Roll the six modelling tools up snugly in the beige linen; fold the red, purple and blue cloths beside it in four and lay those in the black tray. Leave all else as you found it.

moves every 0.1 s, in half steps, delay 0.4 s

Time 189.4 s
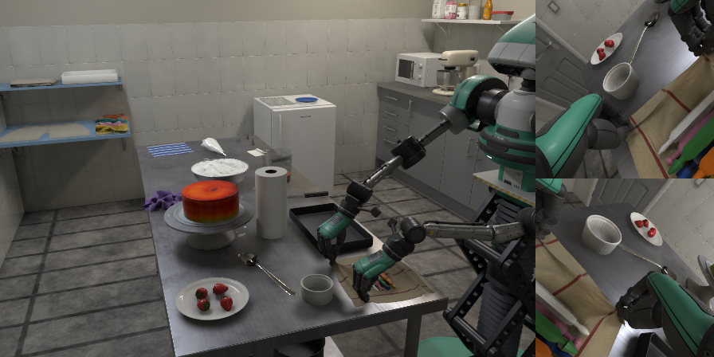C520 R548680571500600501412500453000t515544624i522553626m502547625r488547622l472549609e623619648 L564681524497600499600503507000t515448621i521446627m505456622r487449622l473447609e674631524

hold
Lt503484491i497517492
Lt503487493i496515493m500500501
L496500501501500498500t502496498i497507497m500494502r500495500l499495501
L494500500501500496500t501515503i498494500m499482504r500486501l499490501
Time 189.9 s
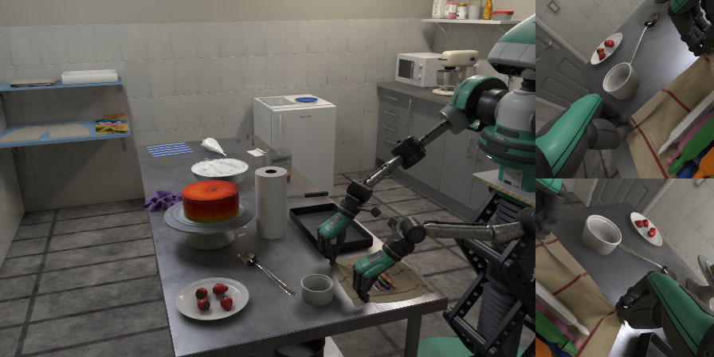C520 R548680571500600501412500453000t515544624i522553626m502547625r488547622l472549609e623619648 L564681524497600499600503507000t515447621i523448626m505456622r487449622l473447609e674631524

L491498501502500494500t500527504i500485500m499477505r500483500l500484500
L491498501t500526504i498485499m500480504r501489499l501486499
Lt499522503m500487501r500492499l500491499
Lm500493499l500495500
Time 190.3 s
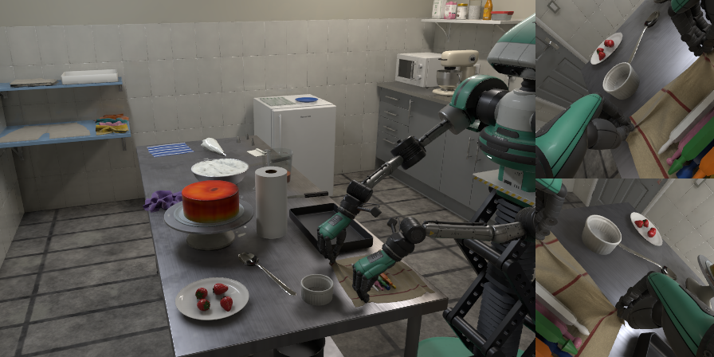C520 R548680571500600501412500453000t515544624i522553626m502547625r488547622l472549609e623619648 L563681524498600500600502507000t515447621i523446626m505455621r487446622l472444610e672630525

Lr500497500
L500500500501500498500
hold
hold
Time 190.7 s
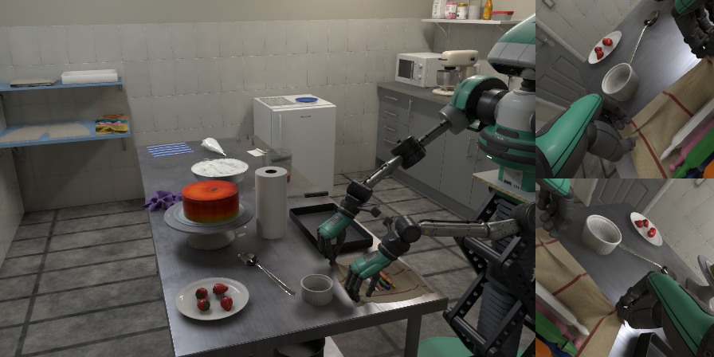C520 R548680571500600501412500453000t515544624i522553626m502547625r488547622l472549609e623619648 L562681524500600500600500507027t515474624i521431626m504433625r487431621l472429609e670628525

hold
L502502501497500501500
L502506501
L502508501498500499500
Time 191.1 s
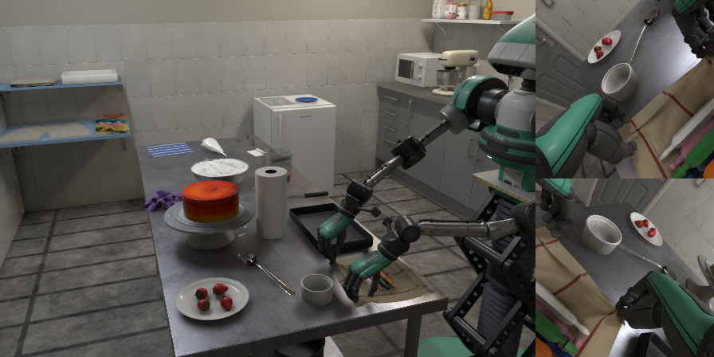C520 R548680571500600501412500453000t515544624i522553626m502547625r488547622l472549609e623619648 L562681524501600501600499507032t515476625i521430625m504429625r488429621l472427609e670628525

L501508503
hold
hold
hold
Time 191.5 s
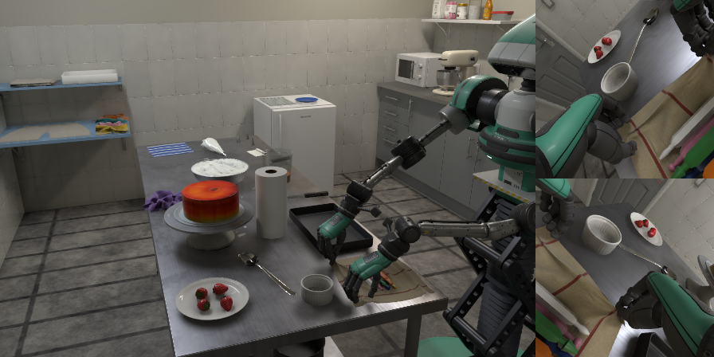C520 R548680571500600501412500453000t515544624i522553626m502547625r488547622l472549609e623619648 L562682524501600499600499507032t515476625i521430625m504429625r488429621l472427609e670628526

L500500500
L500504500
L500508500
L502508501
L502508501
L502510501i500499500
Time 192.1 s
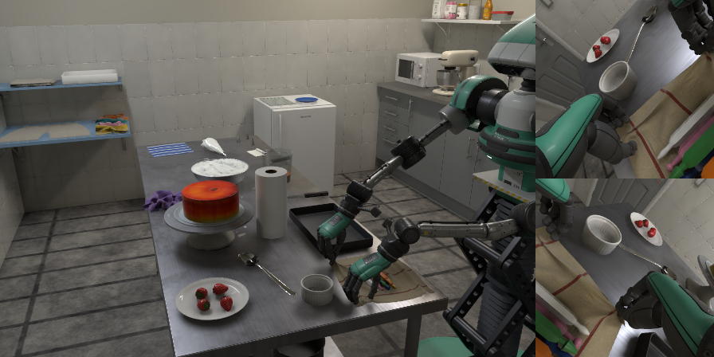C520 R548680571500600501412500453000t515544624i522553626m502547625r488547622l472549609e623619648 L562683524501600499600499507032t515476625i521430625m504429625r488429621l472427609e670628526

hold
L503512499
hold
Lt501500500
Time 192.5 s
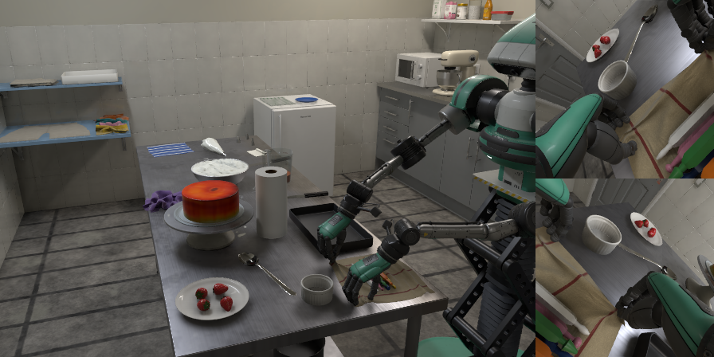C520 R548680571500600500412500453000t515544624i522553626m502547625r488547622l472549609e623619648 L562683524500600499600500507032t515477625i521431625m504429625r488429621l472427609e670629526

L503510499
Li501498501
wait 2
L502510501
Li500499501
Lt500495500i500505500m500504501r500505500l500505500
L504512501i500505500
L508512500t500495500i500506500m500505500r500505500l500505500
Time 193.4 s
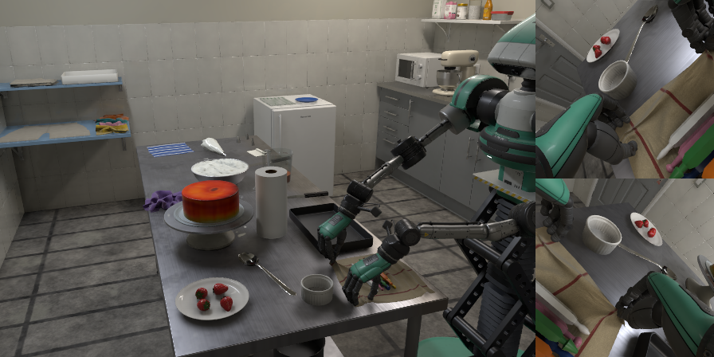C520 R548680571500600500412500453000t515544624i522553626m502547625r488547622l472549609e623619648 L562683524500600499600500507032t515477624i521431626m504429625r488429621l472427609e670629526

Lt500495500i500506500m500505500r500505500l500506500
L509512499t500496500i500505500m500505500r500505500l500506500
Lt500495500i500506500m500505500r500505500l500506500
L506510500t500495500i500505500m500505500r500505500l500506500
L506510500t500495500i500505500m500505500r500505500l500506500
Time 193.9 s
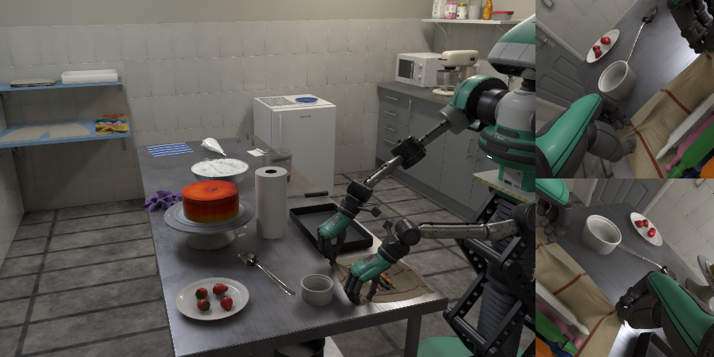C520 R548680571500600500412500453000t515544624i522553626m502547625r488547622l472549609e623619648 L562683524500600499600500507019t515471625i521438626m504436625r488436622l472435610e671629526

L507512498t500494500i500505500m500505500r500505500l501506500
L507512498t500494500i500505500m500505500r500505500l501506500
L507510498t500493500i500505500m500505500r500505500l500506500
L506510500t500493499i500506499m500505500r500505500l500506500
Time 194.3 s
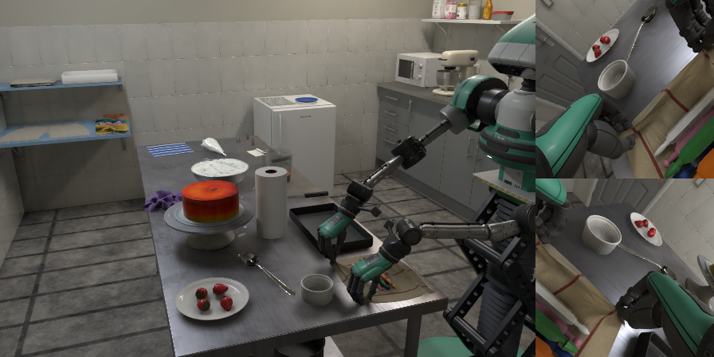C520 R548680571500600500412500453000t515544624i522553626m502547625r488547622l472549609e623619648 L563683525501600499600500507008t515467625i521445625m504442625r488443622l472442610e671629526

L504512499t500492499m500505500r500505500
Lt500492499m500505500r500505500
Lt500493498m500501499
L503512499t501488496i499508497m500502498
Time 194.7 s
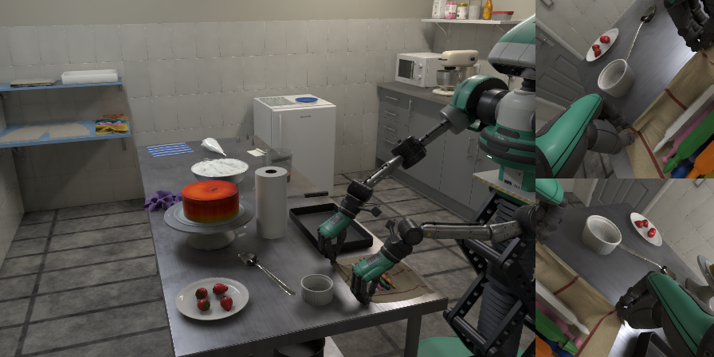C520 R548680571500600500412500453000t515544624i522553626m502547625r488547622l472549609e623619648 L564683525501600499600499507000t515462625i521449626m504448626r488448622l472449610e672630525

L503510499t501484494i498510496m501503498
Lt501483494
hold
L503510497
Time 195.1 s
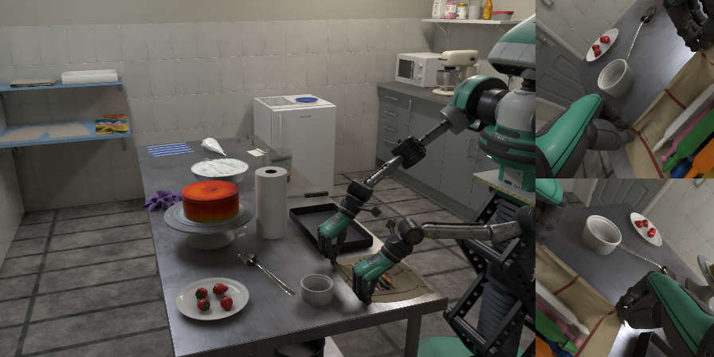C520 R548679571500600500412500453000t515544624i522553626m502547625r488547622l472549609e623619648 L564683525501600499600499507000t515461626i522449626m504450625r488453622l472451610e672630525

hold
Li500509497
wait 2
Lt502474490i498514494m500505497
Lt504464482i496520490m500508495
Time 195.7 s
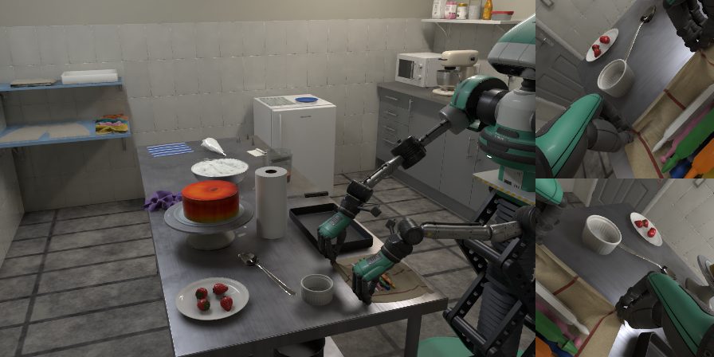C520 R548680571500600500412500453000t515544624i522553626m502547625r488547622l472549609e623619648 L564683525501600499600499507000t515462625i522450626m505451625r488453622l472451610e672630525

Lt504462481i495520490m500509495
hold
hold
hold
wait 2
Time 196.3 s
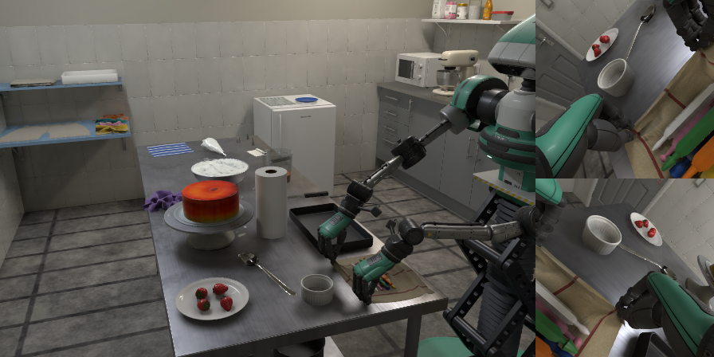C520 R548680571500600500412500453000t515544624i522553626m502547625r488547622l472549609e623619648 L565683525501600500600499507000t514459625i523450626m503451625r488453622l472451610e672630525

R501498498 L503504499
R503496499 L504500499
R504496499 L506492500
R508494502 L506486500
R511490504 L508482500
R513486504 L512482502
R513486504 L513484504
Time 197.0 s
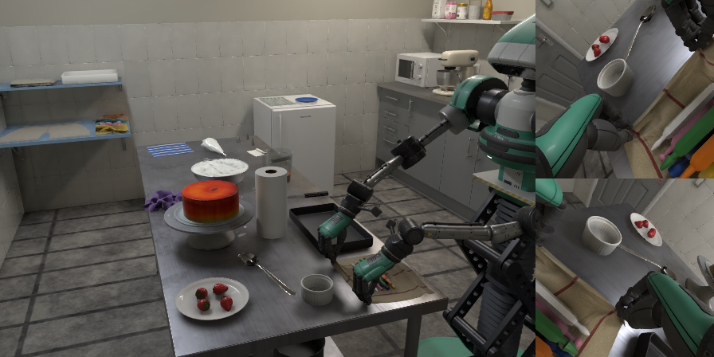C520 R548679571500600500412500453000t515544624i522553626m502547625r488547622l472549609e623620648 L565683525501600499600499507000t514459625i522450626m502451625r488453622l472451610e673631525

R513486504 L515484505
R515486505 L516486503
R517486505500500500500 L516486503
R517486505 L518488503502500501500
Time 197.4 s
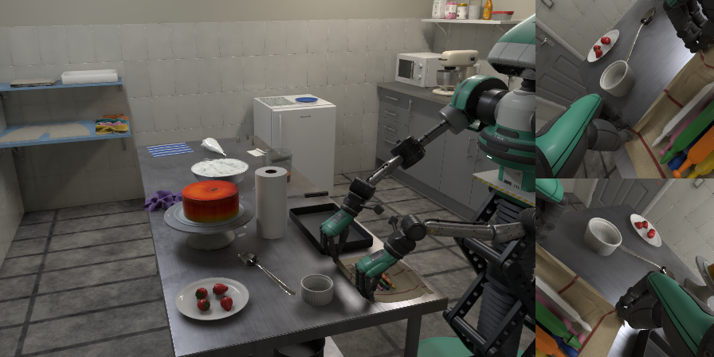C520 R551677572500600500412500453000t515544624i522553626m502547625r488547622l472549609e623620651 L567680525501600499600499507000t514459625i522450626m502451625r488453622l472451610e676632523

R517488505 L517490505
R519490506 L517492505
R519490506 L518492503
R520490504 L516490503
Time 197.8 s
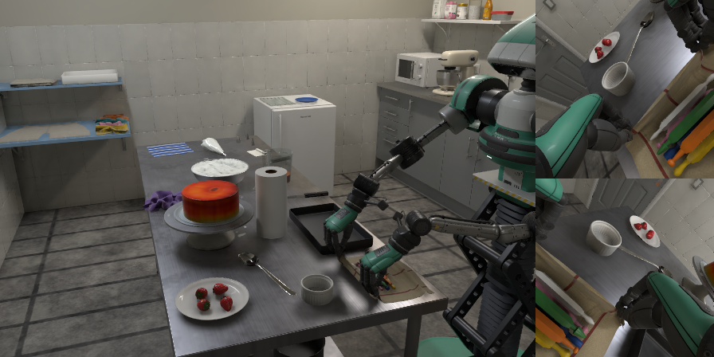C520 R554674572500600500411500453000t515544624i522553626m502547625r488547622l472549609e623622655 L571677526501600500600499507000t514459625i522450626m502451625r488453622l472451610e679633522

R517490505 L515492505
R517492505 L515494505
R518494503 L515494505
R518498503 L513496504
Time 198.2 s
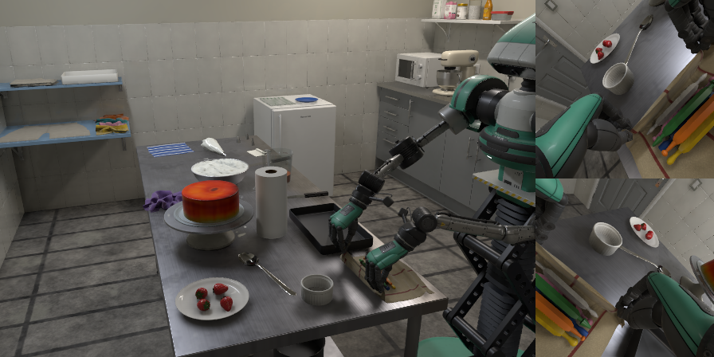C520 R558672573500600500411500453000t515544624i522553626m502547625r488547622l472549609e624623658 L574675527500600500600500507000t514459625i522450626m502451625r488453622l472451610e682634521

R514498502 L511496504
R508498502 L508498502
hold
hold
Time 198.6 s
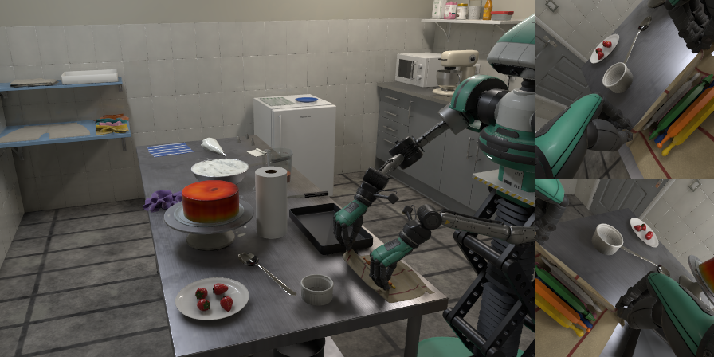C520 R561671574500600500411500454000t515544624i522553626m502547625r488547622l472549609e625624661 L577674528500600500600500507000t514459625i522450626m502451625r488453622l472451610e685635520

hold
R503494499 L500494500
R503490499 L501488503
R502486501 L503482503
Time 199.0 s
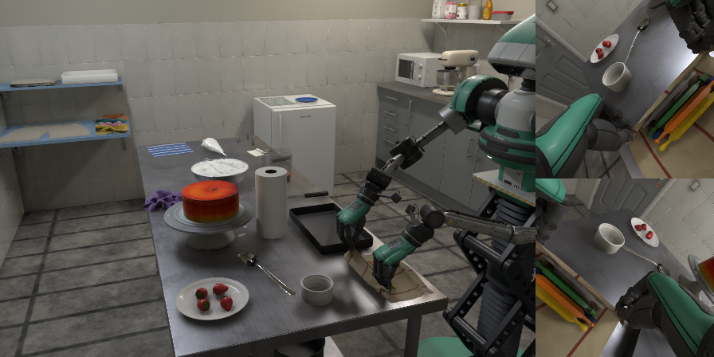C520 R563670575500600500412500453000t515544624i522553626m502547625r488547622l472549609e625624662 L578674528501600500600499507000t514459625i522450626m502451625r488453622l472451610e686635520

R503486503 L503482503
R503486503 L504482501
R506488502 L506484502
R510490503 L508488502499502502500
R513492504 L512492502
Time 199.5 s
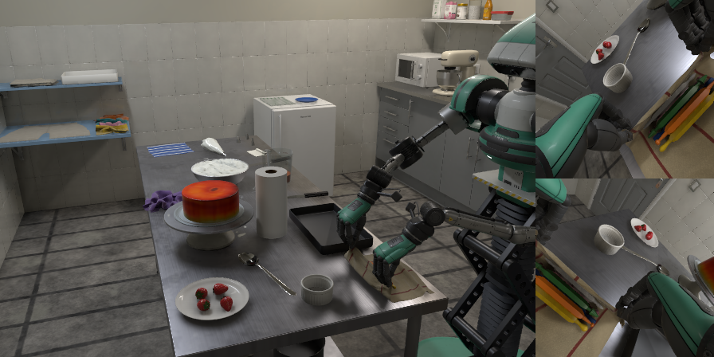C520 R563668575500600500412500453000t515544624i522553626m502547625r488547622l472549609e625624662 L579671529500600500600500507000t514459625i522450626m502451625r488453622l472451610e686635519

R513494504 L514492502
R511496504 L513494504
L508496502
hold
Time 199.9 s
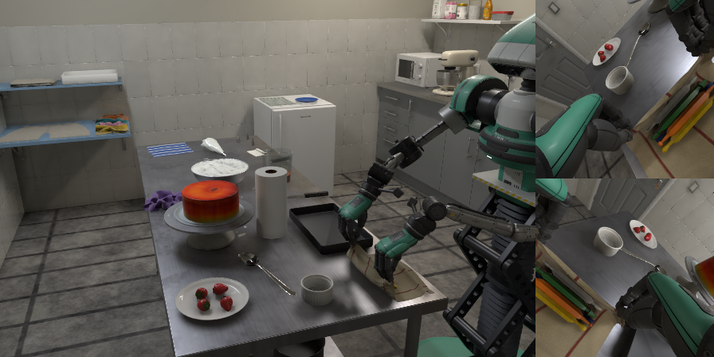C520 R565666575500600500412500453000t515544624i522553626m502547625r488547622l472549609e625624663 L580669529500600500600500506000t514459625i522450626m502451625r488453622l472451610e687635518

hold
hold
hold
hold
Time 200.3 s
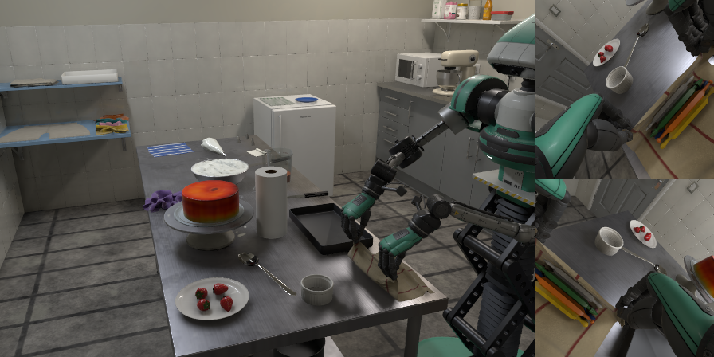C520 R566666576500600500411500453000t515544624i522553626m502547625r488547622l472549609e625624664 L582667530500600500600500506000t514459625i522450626m502451625r488453622l472451610e688636518

R506502502 L504502501
R510504503 L508506502500498500500
R513508504 L511508504
R515508505e503500511 L511508504
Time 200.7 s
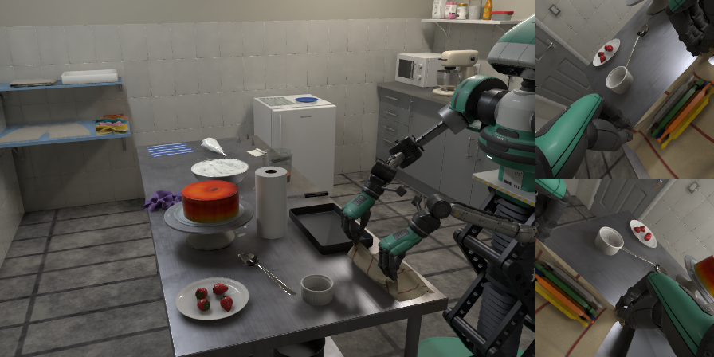C520 R566666576500600500412500453000t515544624i522553626m502547625r488547622l472549609e625624664 L582668529500600500600500506000t514459625i522450626m502451625r488453622l472451610e688636518

R515508505 L512508502
R513508506 L512510502
R513512504 L514512502
R511512504 L513510504
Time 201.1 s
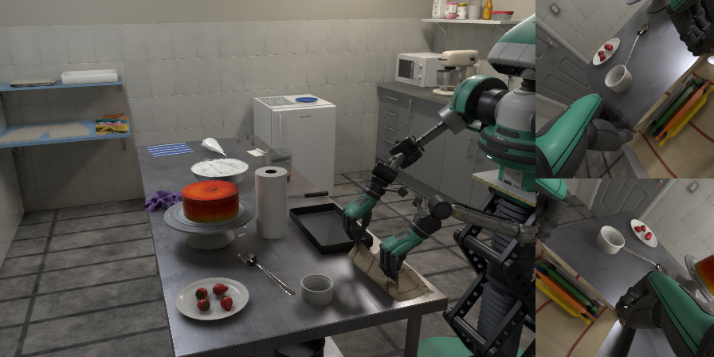C520 R569667576500600500412500453000t515544624i522553626m502547625r488547622l472549609e626625666 L583669530500600500600500507000t514459625i522450626m502451625r488453622l472451610e690636518

R509512505 L511510504
R509514505 L512510502
R511514505 L510510501
R511512504 L510510501
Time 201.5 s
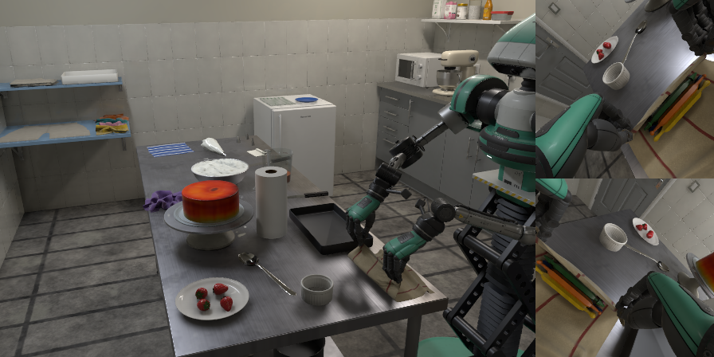C520 R572669577500600500412500453000t515544624i522553626m502547625r488547622l472549609e627626668 L586671531500600500600500507000t514459625i522450626m502451625r488453622l472451610e693637518

R510514503 L510512503
R508516502 L508514502
R506516502 L506514502
R504516501 L504514501
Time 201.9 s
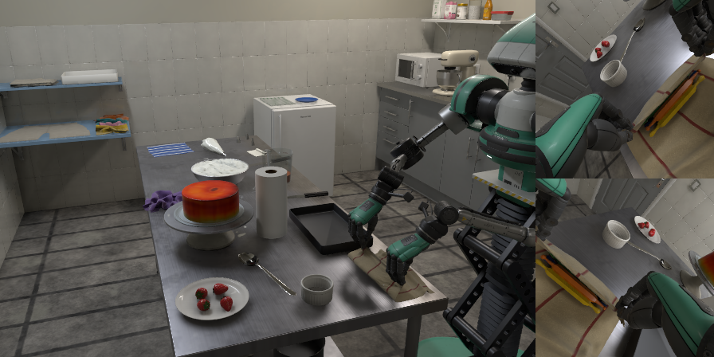C520 R573672578500600500412500453000t515544624i522553626m502547625r488547622l472549609e628627669 L588673531500600500600500507000t514459625i522450626m502451625r488453622l472451610e695638518

R504514501 L504512499
R504512501 L504510499
L504506499
hold
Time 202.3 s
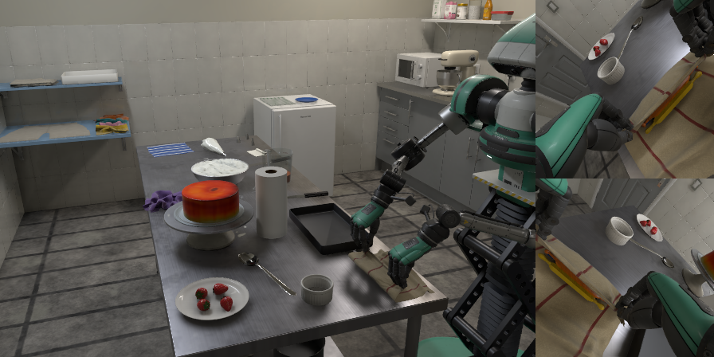C520 R575675579500600500412500453000t515544624i522553626m502547625r488547622l472549609e630628669 L590676532500600500600500507000t514459625i522450626m502451625r488453622l472451610e697639518

R499500502 L500500500
hold
hold
R504500501 L504500501
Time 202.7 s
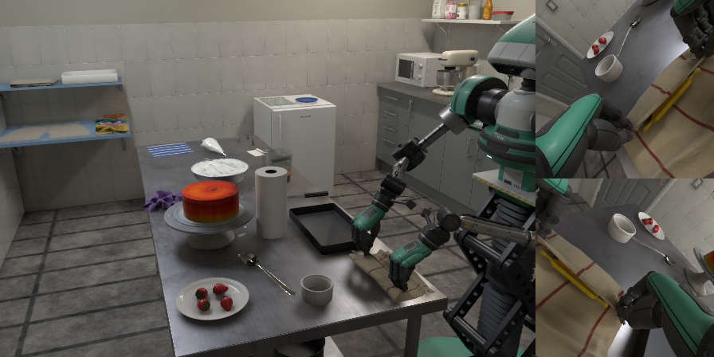C520 R575677579500600500412500453000t515544624i522553626m502547625r488547622l472549609e630629669 L590678532500600500600500507000t514459625i522450626m502451625r488453622l472451610e698639518

R508502502 L508500502
R509504505 L512502502
R511506505 L514504502501500498500
R511506505 L514506502
R511508505 L511506504
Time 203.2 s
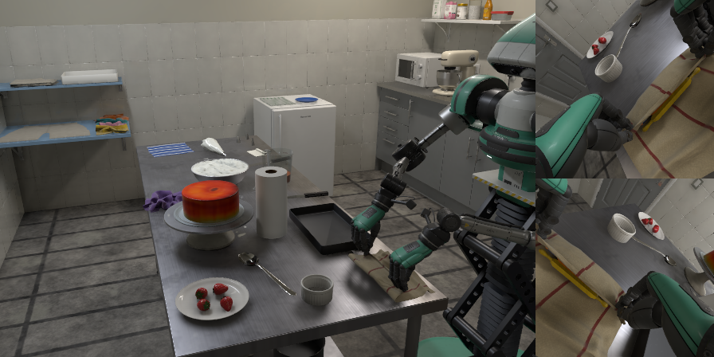C520 R576677579500600500411500453000t515544624i522553626m502547625r488547622l472549609e631629670 L591678532500600500600500507000t514459625i522450626m502451625r488453622l472451610e698639518

R509510505 L510508503
R508510502 L510508501
R508508502 L510508501
R507508504 L508508500
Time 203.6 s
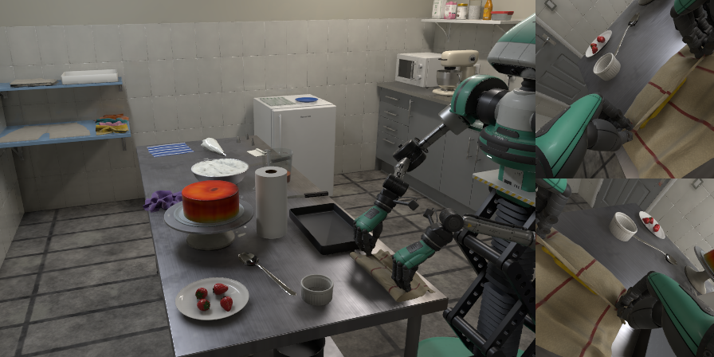C520 R578679580500600500412500453000t515544624i522553626m502547625r488547622l472549609e632630671 L593679532501600500600499507000t514459625i522450626m502451625r488453622l472451610e700640518

R503506503
hold
R499502502500500500500
hold
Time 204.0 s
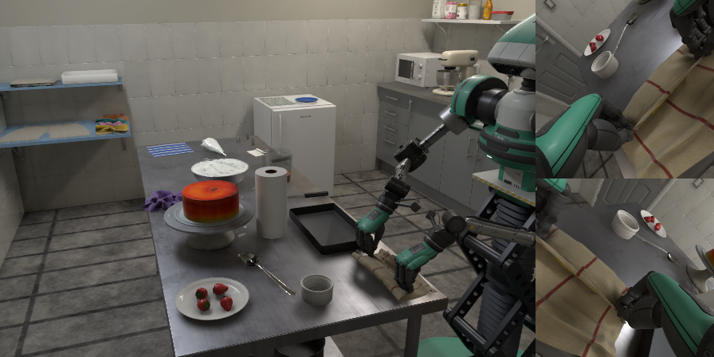C520 R580680580500600500412500453000t515544624i522553626m502547625r488547622l472549609e633630672 L595681533501600500600499507000t514459625i522450626m502451625r488453622l472451610e702640518

R499500502
hold
hold
hold
hold
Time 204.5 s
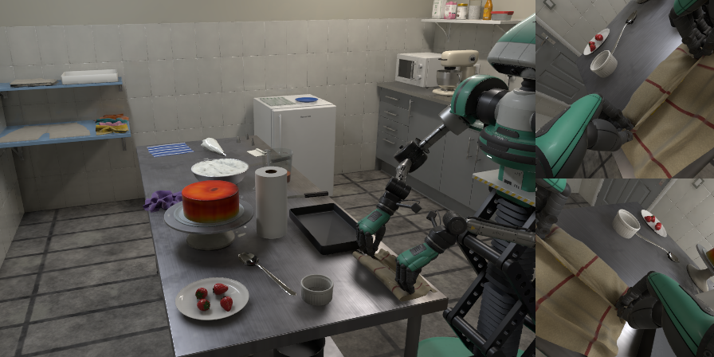C520 R580681580500600500412500453000t515544624i522553626m502547625r488547622l472549609e633631672 L595681533501600500600499507000t514459625i522450626m502451625r488453622l472451610e702640518

R503504503 L504502501497500501500
R507506504 L506506502
R507508504 L508508500
R505508504 L508508500
R503508503 L506510502
R502508501 L502510501
R498506499 L498506499
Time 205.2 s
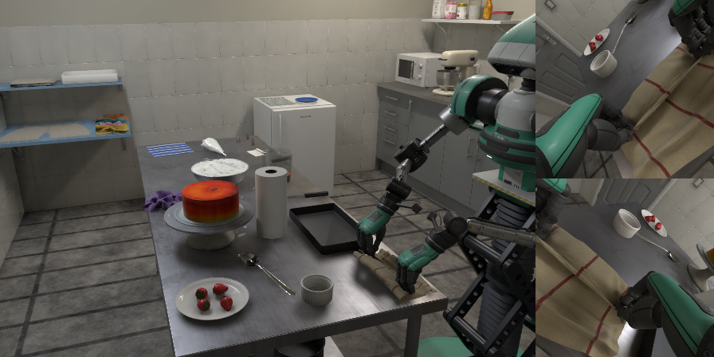C520 R581682581500600500412500453000t515544624i522553626m502547625r488547622l472549609e633631672 L596682534500600499600500507000t514459625i522450626m502451625r488453622l472451610e704640518

R496506499 L494506498
hold
hold
hold
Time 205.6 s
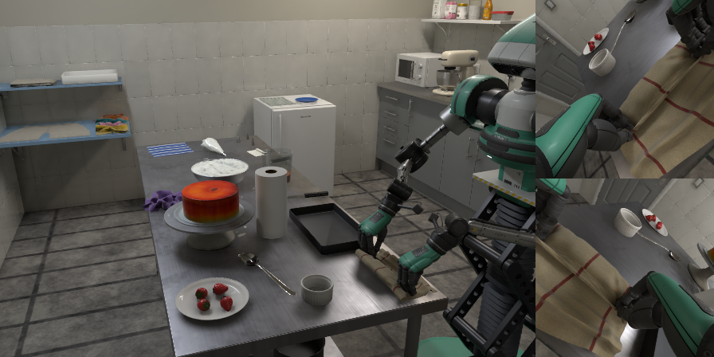C520 R582683580500600500412500453000t515544624i522553626m502547625r488547622l472549609e634631672 L597683534500600499600500507000t514459625i522450626m502451625r488453622l472451610e704641519

hold
hold
hold
hold
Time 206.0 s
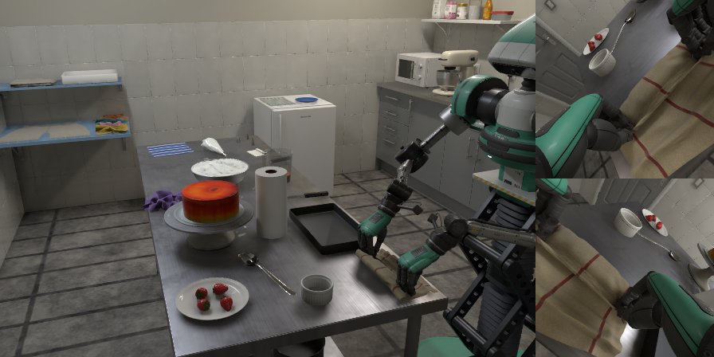C520 R581683580500600500412500453000t515544624i522553626m502547625r488547622l472549609e634631672 L596683534500600499600500507000t514459625i522450626m502451625r488453622l472451610e704641519

hold
hold
hold
hold
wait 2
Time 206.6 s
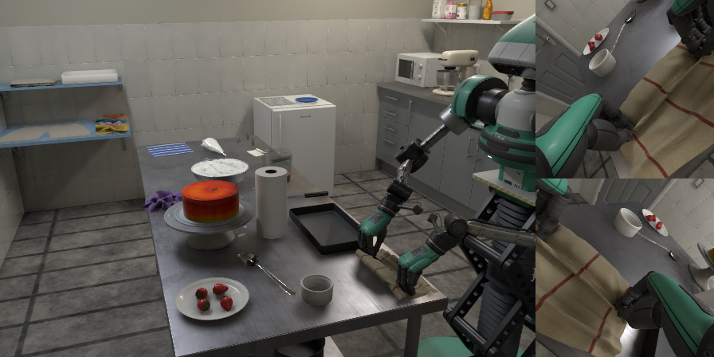C520 R581683580500600500412500453000t515544624i522553626m502547625r488547622l472549609e634631672 L596683534500600499600500507000t514459625i522450626m502451625r488453622l472451610e704641519

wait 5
R498502499 L498502499
R496498499 L498500499
R496498499503502499500 L500500500501502498500
L500500500
R500500500500500500500
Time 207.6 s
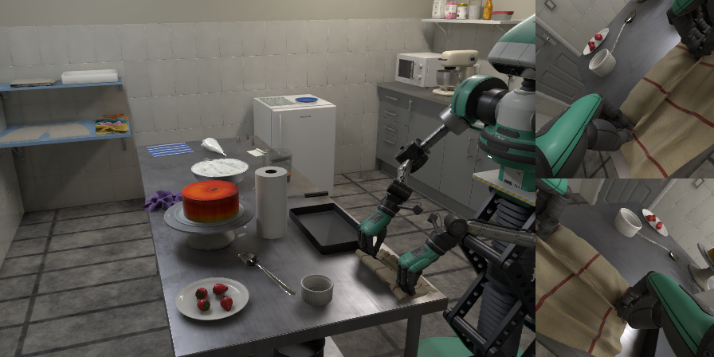C520 R581683580500600500412500453000t515544624i522553626m502547625r488547622l472549609e634631672 L596683534500600499600500507000t514459625i522450626m502451625r488453622l472451610e704641519

hold
hold
hold
hold
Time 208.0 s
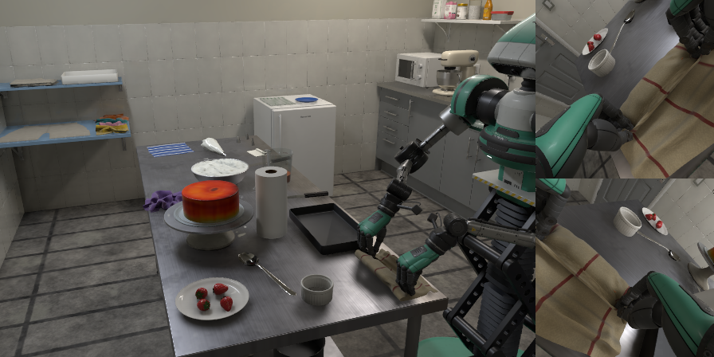C520 R581682580500600500411500454000t515544624i522553626m502547625r488547622l472549609e633631671 L596683534501600500600500506000t514459625i522450626m502451625r488453622l472451610e703640518

Rt504531483i497479490 Lt506465482m502508496
Rt503520490i498487494m502498497r500503499l499505500 Lt504477489i498512495m502502498r500495500l499495500
Rt501499498i499502499m501508500r498513500l499512501 Lt502497497i499497499m502492500r500491500l498486501
Rt500486501i499511500m501516501r499514501l500518501 Lt501511499i499487500m501488500r500487500l500486500
Rt500483501i499514500m501515500r500515501l501513500 Lt501513500i499485501m501486501r500491500l501488499
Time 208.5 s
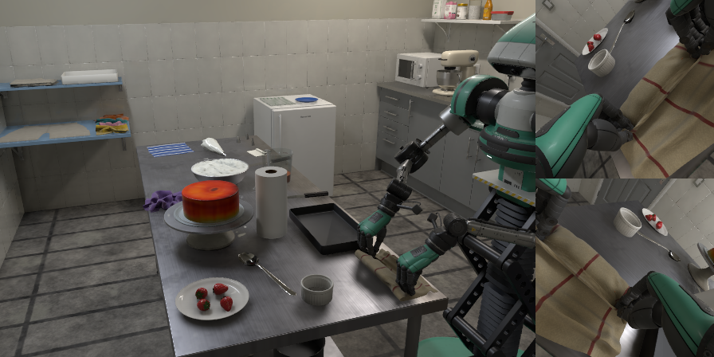C520 R581682580500600500411500454000t515544624i522553626m502547625r488547622l472549609e633631672 L596683534501600500600499506000t514459625i522450626m502451625r488453622l472451610e703640518

Rt499485501i499510499m501511500r501508500l502505499 Lt501514501i499486500r500491500l502495499
Rt500494500i499506498m501504500l501502499 Lt500505501i499491499m500496501l501496500
Rt500499500m500501500 Ll500498500
Rt500501500 Lm500501500
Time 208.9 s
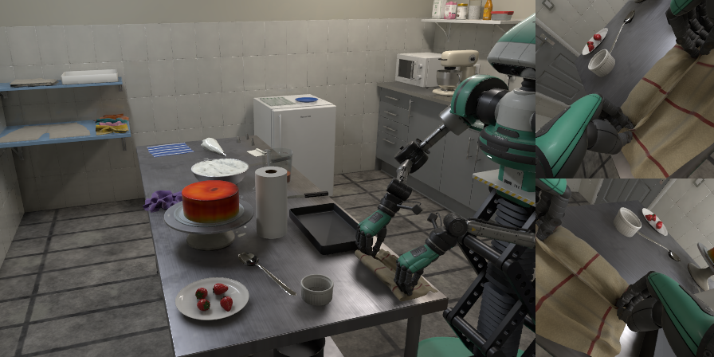C520 R581682580500600500411500454006t515538624i521559626m503558625r487559622l471563610e633631672 L596683534501600500600499506006t515463623i521443625m504442624r488442622l472438610e703640518

Rt500505500r500497500l500497500 Lt500499500
Rt501510498i501497500m500498499
Rt501515496i501493500m500497499 Li500501501
Rt500497500i501502501m500500501r500502500l500502500
